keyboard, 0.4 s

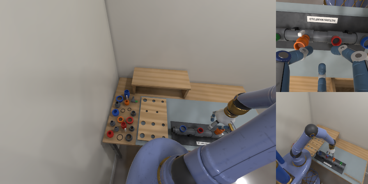R 450 672 282, 0 100 1, -84 0 54, 44, tips 0 -30 146, 26 15 146, -26 15 147. Base. Camera 843, 0 79 62, 100 0 0

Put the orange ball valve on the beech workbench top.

> d44 f10 s9 e3 x1
